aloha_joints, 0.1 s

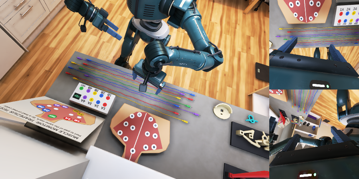R joints 100 35 -86 103 -38 64 -87, 358 27 1133, -37 71 -61, -62 -67 -41, 110. L joints 91 49 -65 89 90 -115 40, 488 290 1098, 0 0 -100, 0 -100 0, 110. Torso joints 393. Base. Camera 747 370 1632, -36 -18 -92, -58 81 6
[1.582, 0.850, -1.139, 1.551, 1.570, -2.011, 0.703, 1.00, 1.748, 0.610, -1.503, 1.801, -0.662, 1.109, -1.516, 1.00, 0.393, 0.000, 0.000, 0.000]

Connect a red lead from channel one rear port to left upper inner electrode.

[1.582, 0.849, -1.139, 1.550, 1.570, -2.012, 0.703, 1.00, 1.775, 0.645, -1.602, 1.798, -0.450, 0.842, -1.436, 1.00, 0.392, 0.000, 0.000, 0.000]
